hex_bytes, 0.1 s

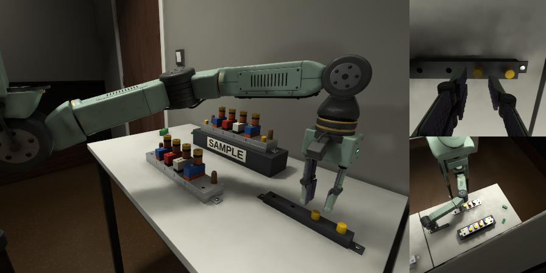R 243 254 364, -1 100 0, 65 0 -76, 30. Base. Camera 1175, 0 32 95, 100 -1 0

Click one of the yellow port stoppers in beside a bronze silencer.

8047FB802800800800C0D800800800
